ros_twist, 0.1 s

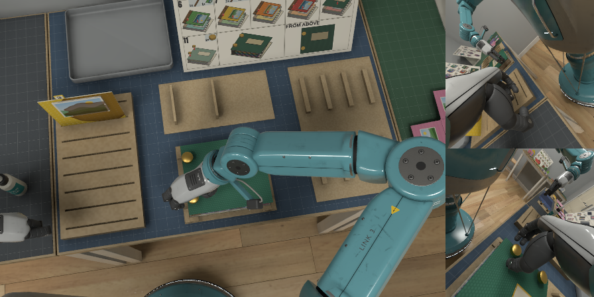R 383 -107 58, 0 0 -100, -12 99 0, 42, tips 15 19 124, 24 76 125, 6 76 125. L 345 227 94, 0 0 -100, -1 100 0, 23, tips 16 -20 106, 17 -73 107, 6 -44 74. Base. Camera 199 -143 979, 29 -4 -95, -14 -99 0

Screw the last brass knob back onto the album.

right_twist: {linear: {x: 0.000, y: 0.000, z: 0.000}, angular: {x: 0.00, y: 0.00, z: 0.00}}
right_gripper: {position: 0.034}
right_thumb: {thumb_x: 0.000, thumb_y: 0.010, thumb_z: 0.000}
right_index: {index_x: 0.000, index_y: -0.009, index_z: 0.000}
right_middle: {middle_x: 0.000, middle_y: -0.010, middle_z: 0.000}
left_twist: {linear: {x: 0.000, y: 0.000, z: 0.000}, angular: {x: 0.00, y: 0.00, z: 0.00}}
left_gripper: {position: 0.023}
left_thumb: {thumb_x: 0.000, thumb_y: 0.000, thumb_z: 0.000}
left_index: {index_x: 0.000, index_y: 0.000, index_z: 0.000}
left_middle: {middle_x: 0.000, middle_y: 0.000, middle_z: 0.000}
cmd_vel: {linear: {x: 0.000, y: 0.000}, angular: {z: 0.00}}
